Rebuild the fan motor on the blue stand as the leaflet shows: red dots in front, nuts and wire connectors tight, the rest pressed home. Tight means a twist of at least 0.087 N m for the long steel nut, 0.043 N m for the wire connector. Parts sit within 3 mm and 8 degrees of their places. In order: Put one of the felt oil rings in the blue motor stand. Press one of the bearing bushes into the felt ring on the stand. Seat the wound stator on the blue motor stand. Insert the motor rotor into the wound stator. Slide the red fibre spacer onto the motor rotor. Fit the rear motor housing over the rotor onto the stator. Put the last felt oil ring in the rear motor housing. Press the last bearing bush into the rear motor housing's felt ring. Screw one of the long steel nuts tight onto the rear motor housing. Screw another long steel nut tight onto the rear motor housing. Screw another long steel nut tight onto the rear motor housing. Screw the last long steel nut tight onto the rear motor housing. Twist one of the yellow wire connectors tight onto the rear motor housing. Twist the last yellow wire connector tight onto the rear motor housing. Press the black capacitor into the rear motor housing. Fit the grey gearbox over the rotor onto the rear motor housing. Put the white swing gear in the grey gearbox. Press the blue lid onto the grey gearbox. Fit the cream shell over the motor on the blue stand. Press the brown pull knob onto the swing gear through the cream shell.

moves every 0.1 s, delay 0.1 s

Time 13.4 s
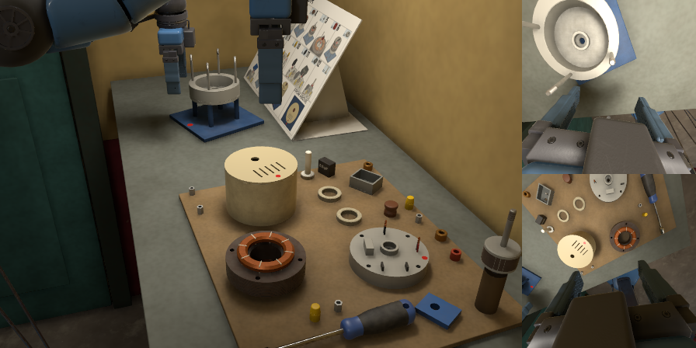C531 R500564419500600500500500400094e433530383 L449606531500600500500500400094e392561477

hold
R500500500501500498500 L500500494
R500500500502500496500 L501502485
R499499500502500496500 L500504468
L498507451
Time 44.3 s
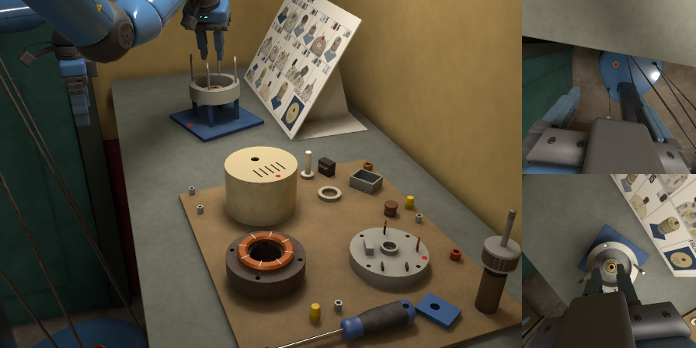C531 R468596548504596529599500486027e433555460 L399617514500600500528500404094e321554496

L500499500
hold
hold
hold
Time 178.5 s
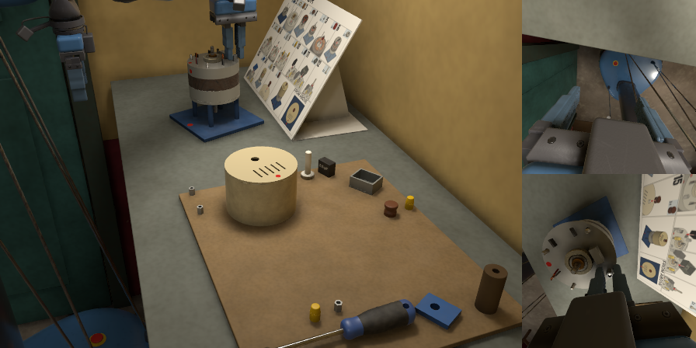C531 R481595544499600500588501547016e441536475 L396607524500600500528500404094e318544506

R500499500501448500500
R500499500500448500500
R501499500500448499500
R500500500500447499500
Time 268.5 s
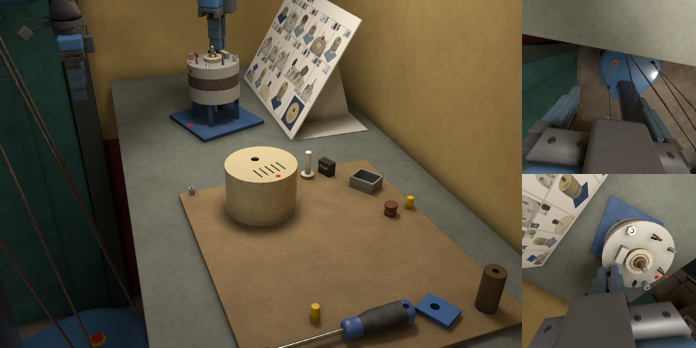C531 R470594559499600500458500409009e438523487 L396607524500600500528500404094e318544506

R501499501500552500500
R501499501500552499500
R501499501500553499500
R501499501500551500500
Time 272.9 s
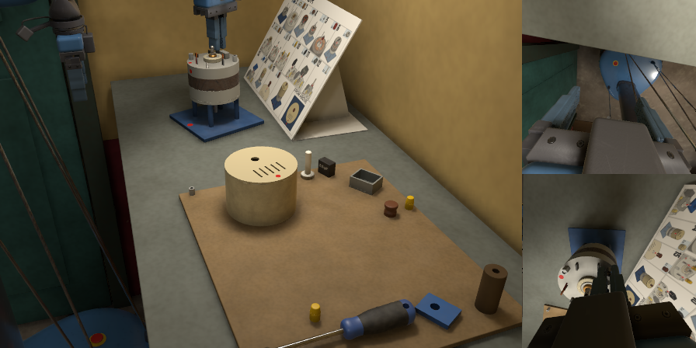C531 R470594559500600500565501576009e438523487 L396607524500600500528500404094e318544506

R500500500500508500500
R500500500500527500500
R500500500500543500500
R500500500500548500500
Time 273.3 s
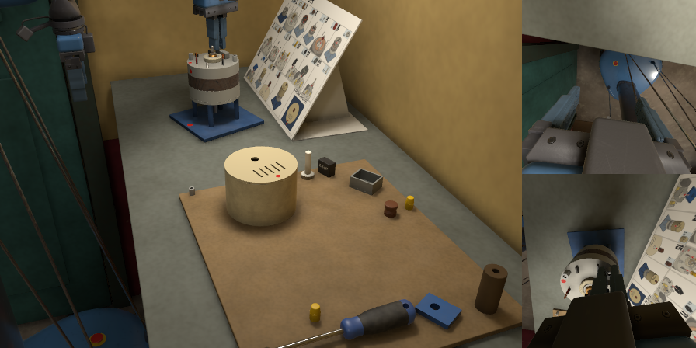C531 R470594559500600500578500562009e438523487 L396607524500600500528500404094e318544506

R500500500500549500500
R500500500500550500500
R500500500500549500500
R500500500500549500500
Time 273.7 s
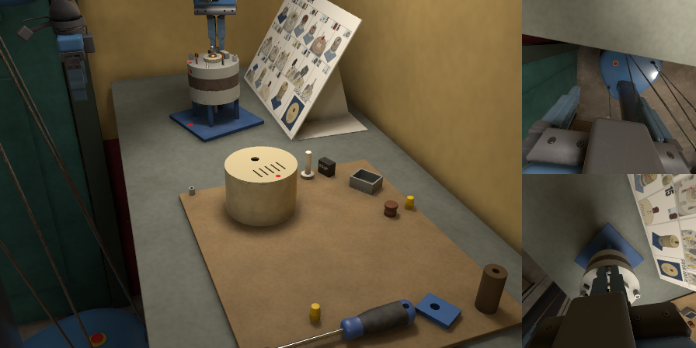C531 R470594559500600500600500492009e438523487 L396607524500600500528500404094e318544506

R500500499500549500500
R500500499500549500500
R500500500500549500500
R500500500500549500500
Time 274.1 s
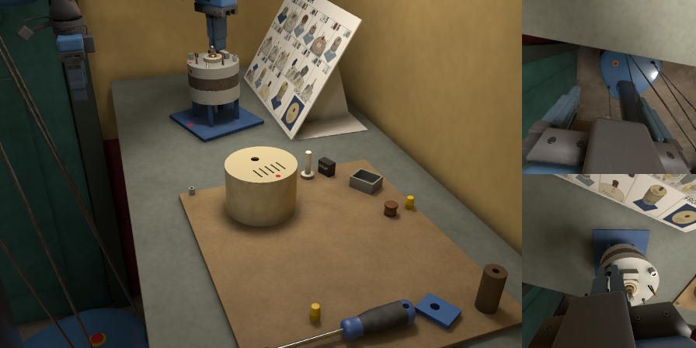C531 R470594559500600500567500426009e438524487 L396607525500600500528500404094e318544506

R500500500500549500500
R500500500500549500500
R500499500500549500500
R500499500500549500500
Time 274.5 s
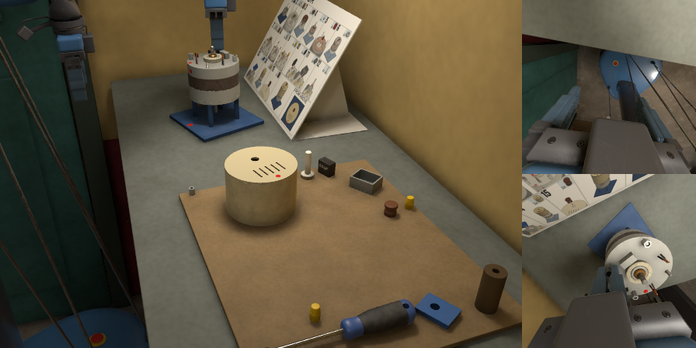C531 R470594559500600500499500400009e438523487 L396607524500600500528500404094e318544506

R500499500500550500500
R500499500500550500500
R500499501500549500500
R500499501500549500500
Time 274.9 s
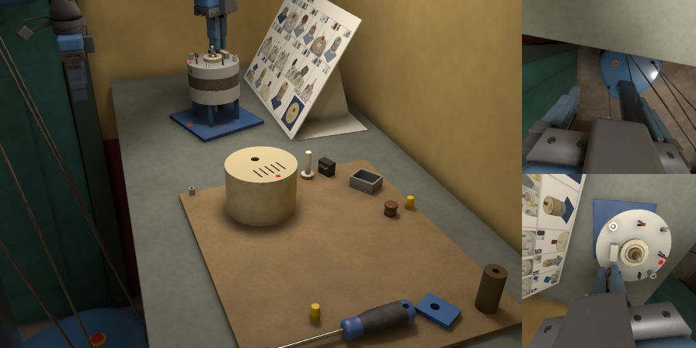C531 R470594559500600500430500429009e438523487 L396607524500600500528500404094e318544506

R500499501500549500500
R500499501500549500500
R500499500500541500500
R500499500500522500500
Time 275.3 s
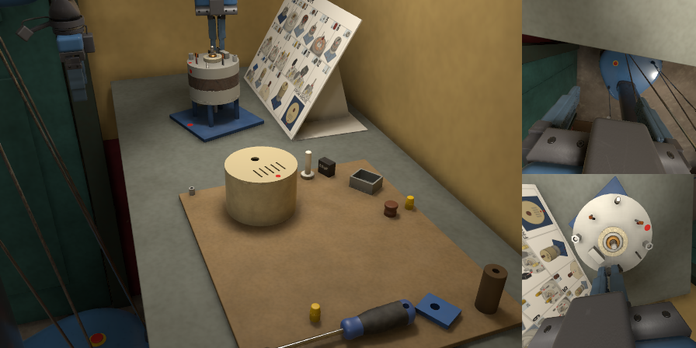C531 R470594559499600500400499496009e438523487 L396607524500600500528500404094e318544506

R500499500500507500500
hold
hold
hold
hold
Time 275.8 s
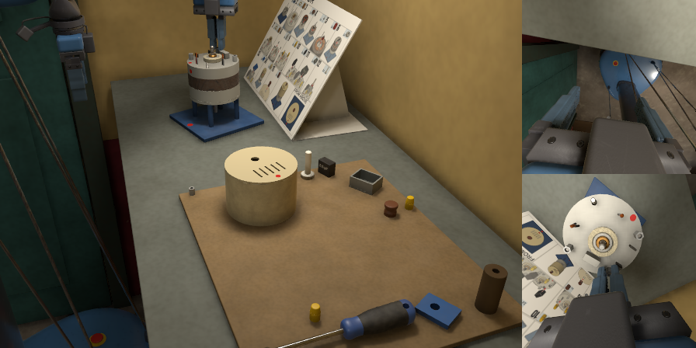C531 R470594559499600500401499515009e438523487 L396607524500600500528500404094e318544506

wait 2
R500498501500500500515
R500498501500500500507
hold
R500499500
R499501499500493500500
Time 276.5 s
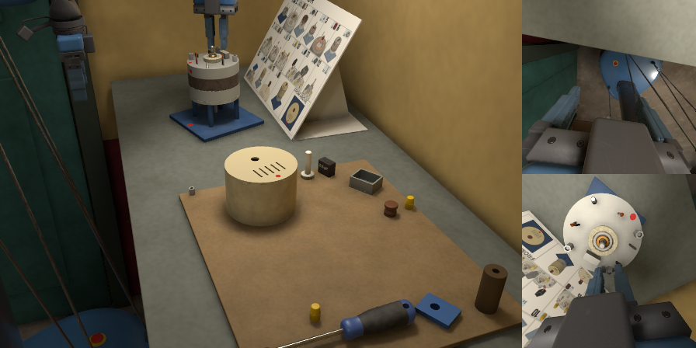C531 R470594559499600500401499515020e438523487 L396607524500600500528500404094e318544506

R500501499500475500500
R500500500500461500500
R500500500500456500500
R499500500501455500500
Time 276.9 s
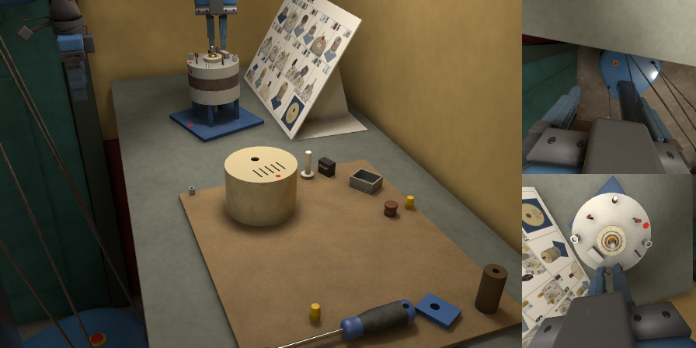C531 R470594559500600500402499481016e438523487 L396607524500600500528500404094e318544506

R500500500501454500500
R500500500500461500500
R500499500500480500500
hold
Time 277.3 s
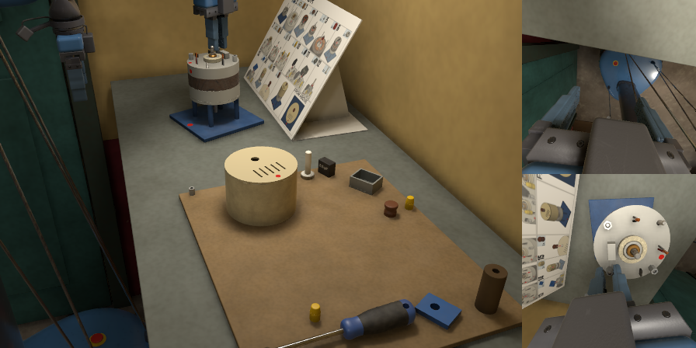C531 R470594559500600500434500425016e438523487 L396607524500600500528500404094e318544506

hold
R500500500500500500484
hold
hold
hold
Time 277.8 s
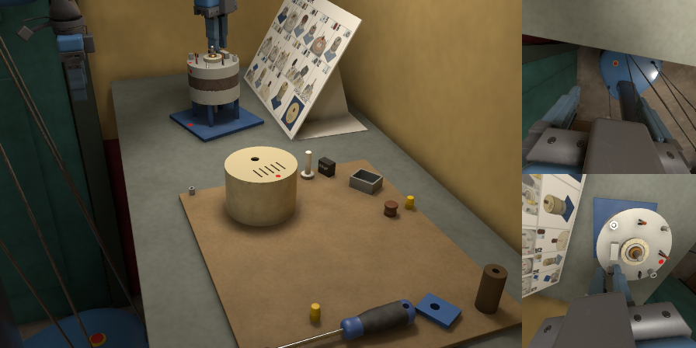C531 R470594559500600500437500422014e438523487 L396607524500600500528500404094e318544506

hold
hold
R501500500500503500500
R501500500500511500500
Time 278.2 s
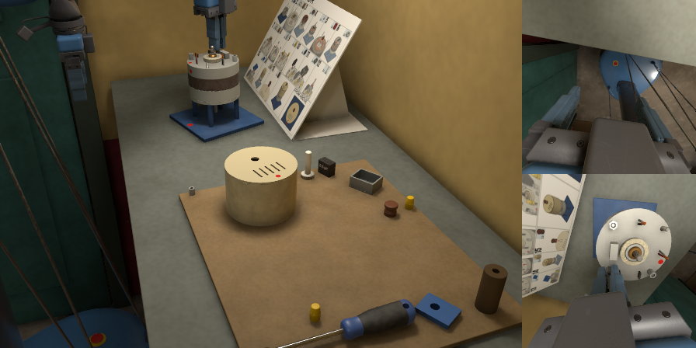C531 R470594559500600500437500422009e438523487 L396607524500600500528500404094e318544506

R500500500500515500500
R500500500500509500500
R500500500500503500500
hold
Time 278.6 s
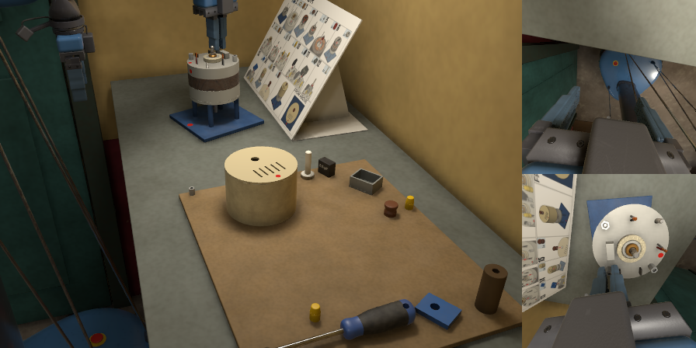C531 R470594559499600500427500432009e438523487 L396607524500600500528500404094e318544506

hold
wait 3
R501501500
hold
hold
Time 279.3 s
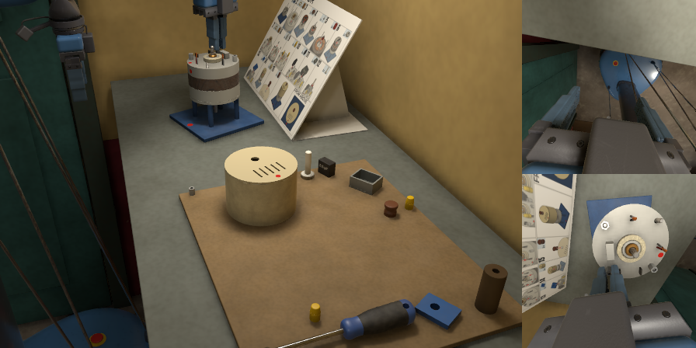C531 R470594559499600500427500432009e438523487 L396607524500600500528500404094e318544506

hold
R500500500500501500514
R500500500500501500507
hold
hold
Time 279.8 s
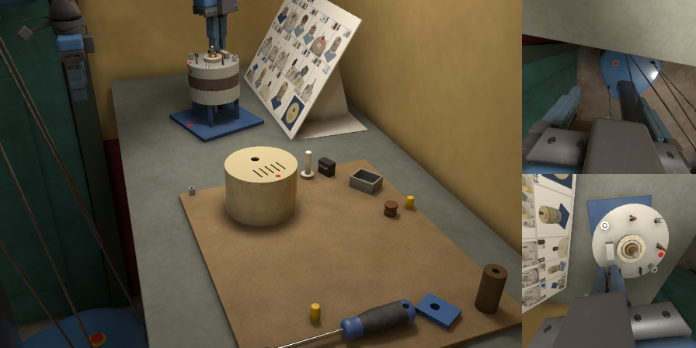C531 R470594559499600500426500432009e438523487 L396607524500600500528500404094e318544506

hold
R500499500
hold
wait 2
R501490498500499500500
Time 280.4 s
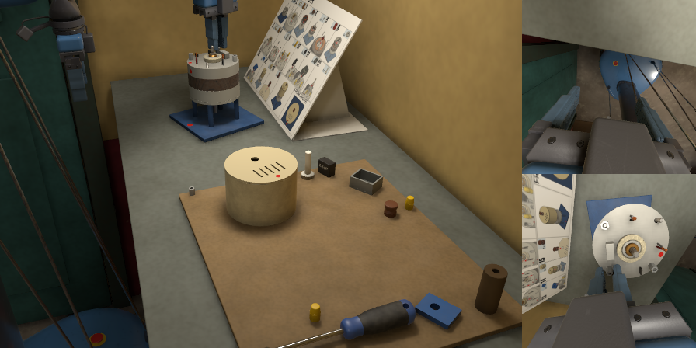C531 R470594559499600500426500433016e438523487 L396607524500600500528500404094e318544506

R503480495500497500510
R508475482500489500500
R512475468500481500500
R513486452500474500500
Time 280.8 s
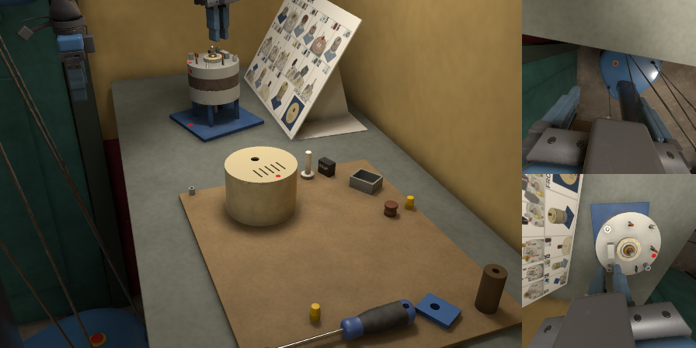C531 R472587556500600500432500427016e438529483 L396607525500600500528500404094e318544506

R513498440499468500500
R509509436499466500500
R506516437499466500500
R502520437499468500500
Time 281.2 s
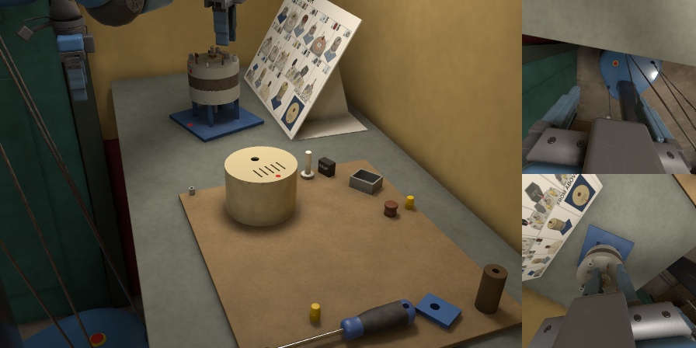C531 R477584532500600501470501405026e437546466 L396607524500600500528500404094e318544506

R499521436499469500500
R496523436499469500500
R493525438499469500500
R490526440499470500500
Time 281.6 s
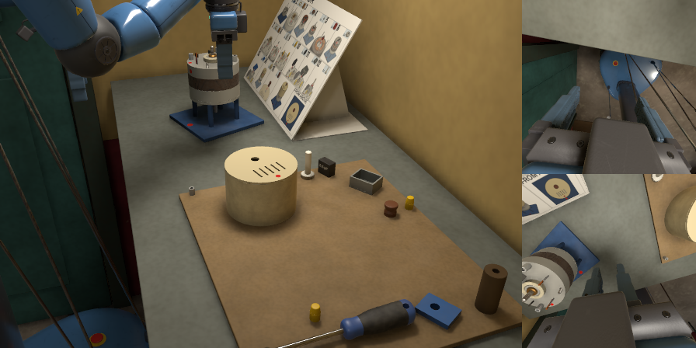C531 R478593504500600501518501402026e429559445 L396607524500600500528500404094e318544506

R487528441499470500500
R483531443499471500500
R480533446500472500500
R480537453500475500500
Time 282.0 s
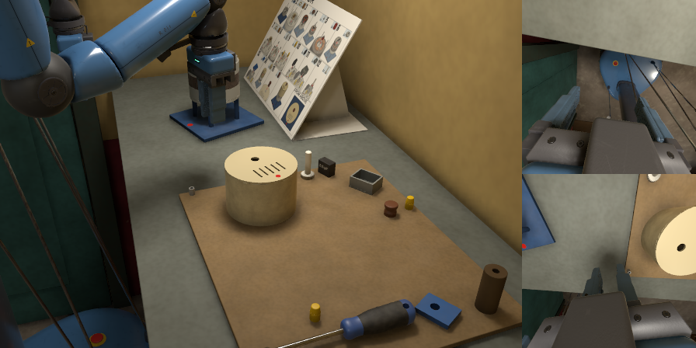C531 R473604481500600500555500417026e415565425 L396607524500600500528500404094e318544506

R482540460499479500500
R487534474499486499500
R493524489499493499500
R497513497
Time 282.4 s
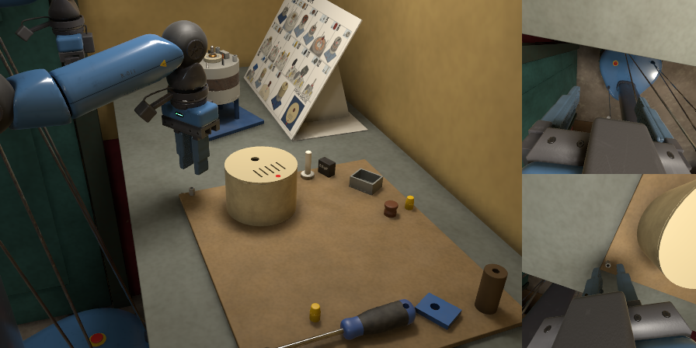C531 R465622461500600500582500442026e401566412 L396607524500600500528500404094e318544506

R499504500500499500500
hold
hold
R499508500500505500500
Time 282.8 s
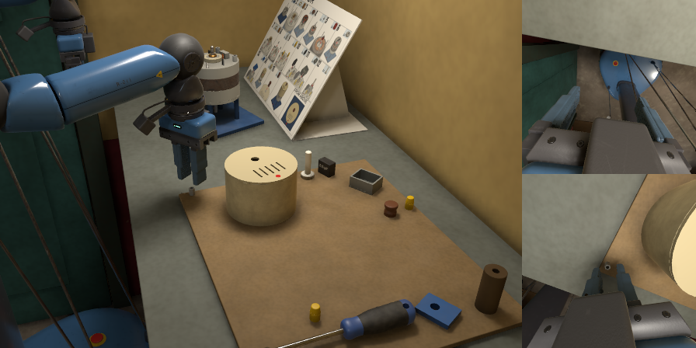C531 R464625460500600500583500444026e400566412 L396607525500600500528500404094e318544506

R498516501500508500500
R498515502500505500500
R499510501500502500474
R500505500
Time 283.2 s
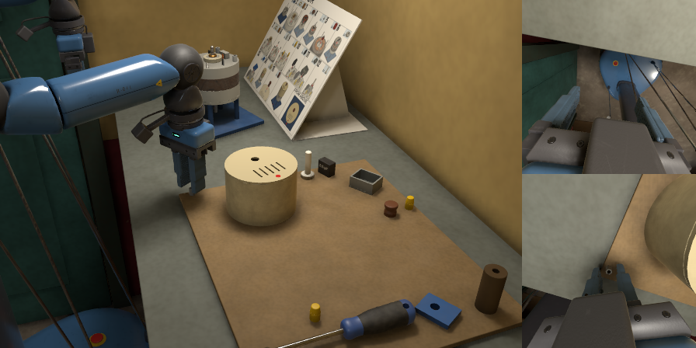C531 R463630460500600500579500438026e400566412 L396607524500600500528500404094e318544506

R500502500
hold
hold
hold
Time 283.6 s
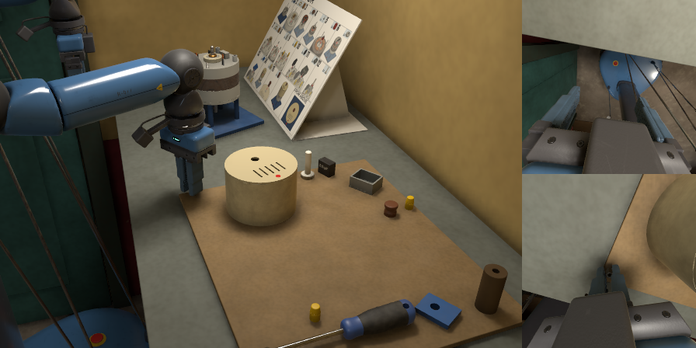C531 R463632460500600500578500438010e400566412 L396607524500600500528500404094e318544506

hold
hold
R500492502500498500500
R501484504500494500500
R503477513500484500500
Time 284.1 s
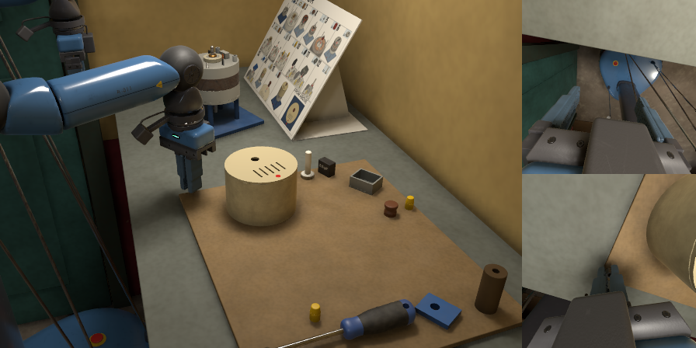C531 R463629461500600500580500440009e400566412 L396607524500600500528500404094e318544506

R505474521500474501500
R506475526500468501500
R506478528500466500500
R506480529500465500500
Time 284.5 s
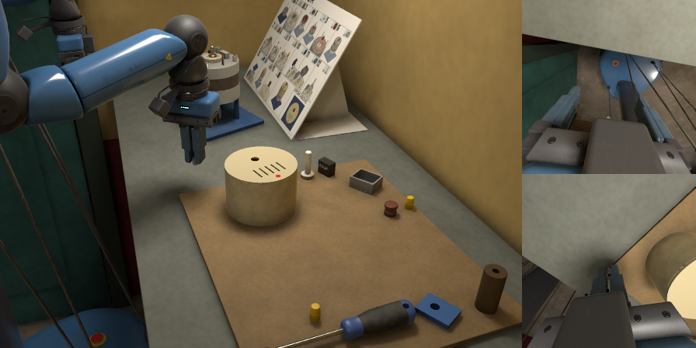C531 R465620469500600500596500470009e405566416 L396607524500600500528500404094e318544506

R506481528500465500500
R505482528500465500500
R504483529500465501500
R503484529500465501500
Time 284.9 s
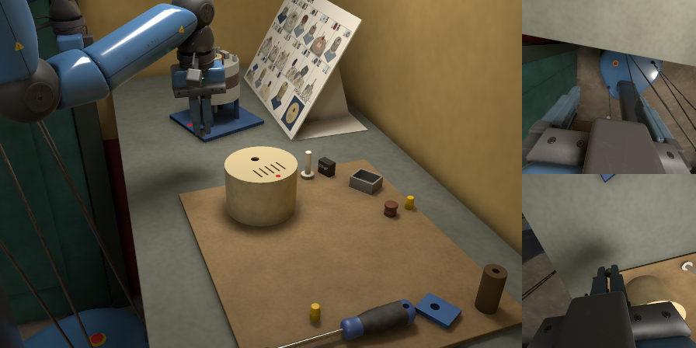C531 R467611483500600500595500531009e413566424 L396607524500600500528500404094e318544506

R503485530501465500500
R503485530501465500500
R502484529500465500500
R501484529500465500500
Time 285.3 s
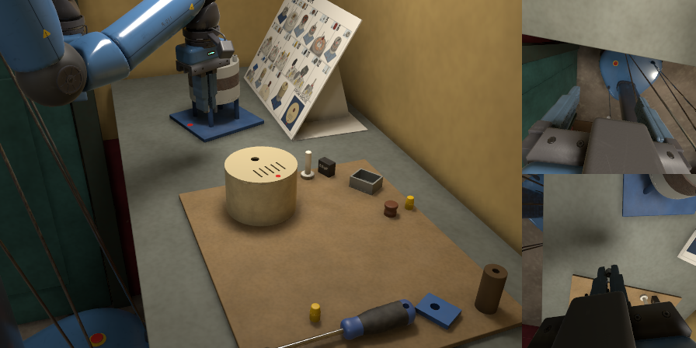C531 R468605495500600500571500571009e420563434 L396607524500600500528500404094e318544506

R500485530501465500500
R500485530501465500500
R500486531500465500500
R500486530500464500500
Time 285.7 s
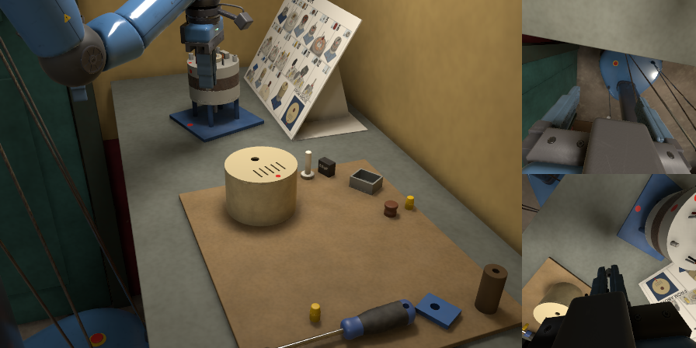C531 R468597510500600500517500599009e425560444 L396607524500600500528500404094e318544506

R499486529501465500500
R498486529501465500500
R498487528500465500500
R497489527500467500500
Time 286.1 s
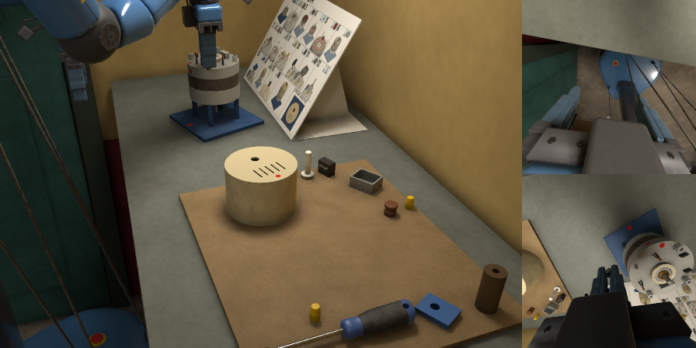C531 R468591523500600500463500593009e429554455 L396607524500600500528500404094e318544506

R496492525501470500500
R497497518501477500500
R498501511500486500500
R499502504500494500500
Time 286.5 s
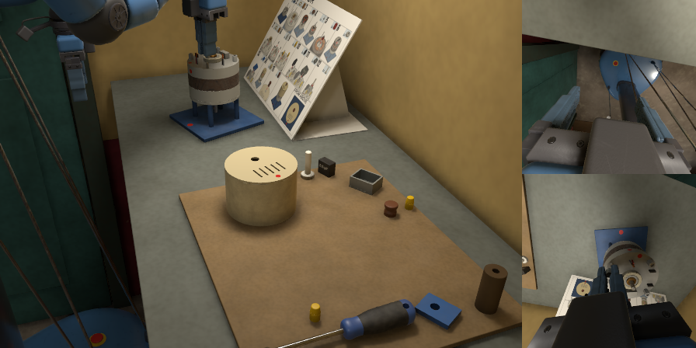C531 R466589532500600500430500571009e431549463 L396607525500600500528500404094e318544506

hold
hold
hold
R500500501
